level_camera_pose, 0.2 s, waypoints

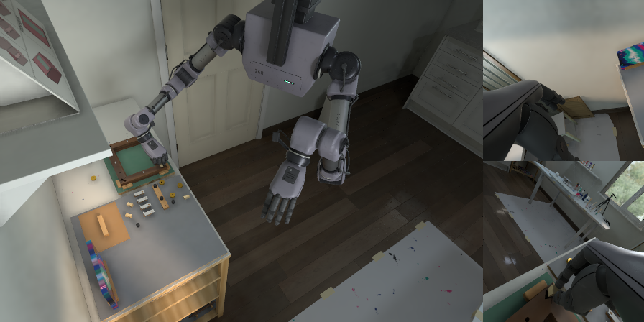R -291 1074 952, 5 100 -4, 83 -6 -56, 0, tips 14 38 124, 21 54 125, 5 44 63, -12 42 56, -28 40 51. L 153 705 499, 0 100 0, 47 0 88, 96, tips 15 12 123, 26 -105 124, 5 -106 125, -16 -106 122, -40 -102 103. Base. Camera 1142, 6 73 68, 100 -8 0
R427769488505600496583494444000t500500500i500500500m500500500r500500500l500500500 L538676375500600500547500588096t500500500i500500500m500500500r500500500l500500500 B500500500

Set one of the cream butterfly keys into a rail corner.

R427769488505600497583494444000t503511496i499489496
